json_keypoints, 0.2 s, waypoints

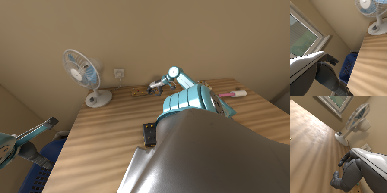R 264 -587 101, 5 2 -100, 99 12 5, 10, tips 18 29 106, 18 65 108, 7 44 74. L 471 -43 225, 0 0 -100, -100 0 0, 96, tips 15 12 123, 21 -106 124, 4 -106 125. Base. Head -68 42. Camera 123 -77 562, 28 -69 -67, -93 -38 0
{"right": {"points": [257.9, -589.4, 220.7, 249.3, -589.2, 100.1, 279.1, -585.5, 101.7], "thumb": [17.9, 29.2, 106.5], "index": [17.5, 64.9, 107.5], "middle": [6.7, 43.7, 74.3]}, "left": {"points": [470.9, -42.9, 345.5, 412.7, -42.9, 225.6, 528.7, -42.7, 225.4], "thumb": [15.2, 12.0, 123.1], "index": [21.2, -105.6, 124.2], "middle": [4.1, -106.2, 125.3]}, "base": [0.0, 0.0, 0.000], "head": [-1.183, 0.730]}

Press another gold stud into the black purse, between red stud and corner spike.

{"right": {"points": [302.5, -621.0, 217.7, 294.3, -620.3, 97.0, 324.3, -621.9, 98.7], "thumb": [17.9, 28.7, 106.5], "index": [17.5, 64.8, 107.5], "middle": [6.6, 43.9, 73.7]}, "left": {"points": [471.3, -42.7, 345.3, 412.7, -42.7, 225.6, 528.7, -42.6, 225.0]}, "head": [-1.180, 0.731]}
